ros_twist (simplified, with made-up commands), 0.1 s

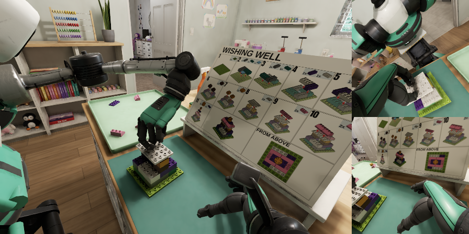R 463 -292 64, 0 70 -72, 100 0 0, 96, tips 15 -12 123, 21 106 124, 4 106 125, -13 107 122, -28 104 102. L 433 -92 118, 0 0 -100, 100 -3 0, 23, tips 15 -24 125, 24 -65 126, 6 -60 126, -10 -40 66, -21 -39 59. Camera 222 -382 393, 63 62 -48, 72 -70 4

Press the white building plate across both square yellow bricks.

right_twist: {linear: {x: 0.000, y: 0.000, z: 0.000}, angular: {x: 0.00, y: 0.00, z: 0.00}}
right_gripper: {position: 0.096}
right_thumb: {thumb_x: 0.000, thumb_y: 0.000, thumb_z: 0.000}
right_index: {index_x: 0.000, index_y: 0.000, index_z: 0.000}
right_middle: {middle_x: 0.000, middle_y: 0.000, middle_z: 0.000}
right_ring: {ring_x: 0.000, ring_y: 0.000, ring_z: 0.000}
right_little: {little_x: 0.000, little_y: 0.000, little_z: 0.000}
left_twist: {linear: {x: 0.000, y: 0.000, z: 0.000}, angular: {x: 0.00, y: 0.00, z: 0.00}}
left_gripper: {position: 0.012}
left_thumb: {thumb_x: 0.000, thumb_y: -0.015, thumb_z: -0.010}
left_index: {index_x: 0.000, index_y: 0.024, index_z: -0.010}
left_middle: {middle_x: 0.000, middle_y: 0.018, middle_z: -0.010}
left_ring: {ring_x: 0.000, ring_y: 0.000, ring_z: 0.000}
left_little: {little_x: 0.000, little_y: 0.000, little_z: 0.000}
